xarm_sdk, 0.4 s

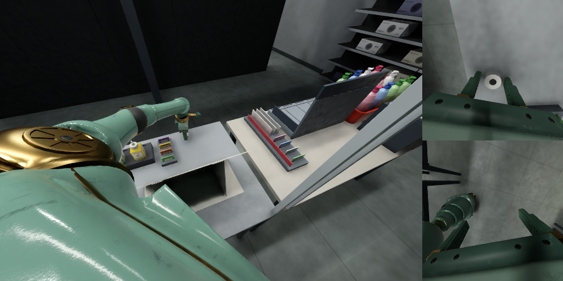R 200 -583 439, 0 0 -100, 0 -100 0, 110. L 466 543 14, 0 0 -100, -72 -70 0, 50. Base. Head 39 49. Camera 106 50 635, 51 42 -75, 63 -77 0
right.set_servo_cartesian([199.7, -583.4, 439.0, 179.9, 0.2, 0.0])
right.set_gripper_position(850)
left.set_servo_cartesian([466.2, 543.1, 14.2, 179.9, 0.3, -45.8])
left.set_gripper_position(390)
base.move(0.0, 0.0, 0.0)
head.move(39.3, 48.7)

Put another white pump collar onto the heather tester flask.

right.set_servo_cartesian([199.6, -583.3, 439.0, 179.9, 0.2, 0.0])
left.set_servo_cartesian([466.5, 543.3, 14.4, 179.9, 0.3, -45.8])
left.set_gripper_position(0)
head.move(39.2, 48.7)
